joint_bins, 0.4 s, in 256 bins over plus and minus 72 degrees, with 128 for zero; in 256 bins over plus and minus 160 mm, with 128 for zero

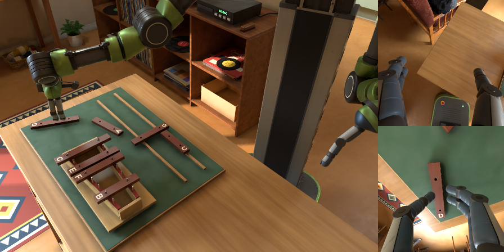R joints 38 46 39 -41 -88 -80, 538 -673 61, 2 -5 -100, 69 72 -2, 21, tips 0 -20 146, 12 18 147, -12 18 147. L joints 20 -4 137 49 -103 88, 491 259 237, 59 6 -81, 10 -100 0, 126, tips 0 75 145, 12 -74 147, -12 -74 147. Torso joints 643. Base. Camera 1075 168 752, -66 -38 -65, -50 86 0

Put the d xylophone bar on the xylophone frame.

128 129 125 128 129 128 43 128 128 128 128 128 128 128 128 128 128 128 128 128 128 128 255 128 128 128 128 128 128 128 128 128 128 128 128 128
